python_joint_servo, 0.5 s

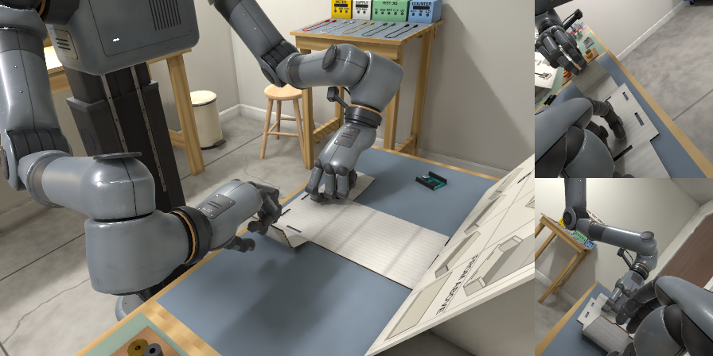R joints 24 19 6 82 89 -98 -74, 552 -157 62, -1 54 -84, -1 84 54, 32, tips 17 22 123, 26 71 124, 6 71 125, -13 40 67. L joints 28 17 -24 90 58 -86 -54, 550 52 2, 0 1 -100, 0 100 1, 26, tips 18 -17 107, 27 -76 109, 6 -44 75, -13 -40 67. Torso joints 689. Base. Camera 884 -459 418, -60 61 -52, 74 66 -8
right.servo_j([0.416, 0.338, 0.111, 1.436, 1.549, -1.713, -1.298])
right.gripper.move(0.032)
right.move_thumb(0.017, 0.022, 0.123)
right.move_index(0.026, 0.071, 0.124)
right.move_middle(0.006, 0.071, 0.125)
right.move_ring(-0.013, 0.040, 0.067)
left.servo_j([0.497, 0.294, -0.411, 1.565, 1.016, -1.502, -0.940])
left.gripper.move(0.026)
left.move_thumb(0.018, -0.017, 0.107)
left.move_index(0.027, -0.076, 0.109)
left.move_middle(0.006, -0.044, 0.075)
left.move_ring(-0.013, -0.040, 0.067)
torso.move(0.689)
base.move(0.000, 0.000, 0.000)

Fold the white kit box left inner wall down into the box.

right.servo_j([0.424, 0.366, 0.138, 1.433, 1.570, -1.738, -1.279])
right.move_thumb(0.017, 0.023, 0.123)
right.move_ring(-0.013, 0.040, 0.066)
left.servo_j([0.496, 0.294, -0.419, 1.553, 1.007, -1.496, -0.944])
left.gripper.move(0.029)
left.move_thumb(0.017, -0.016, 0.107)
left.move_index(0.027, -0.080, 0.111)
left.move_middle(0.006, -0.043, 0.075)
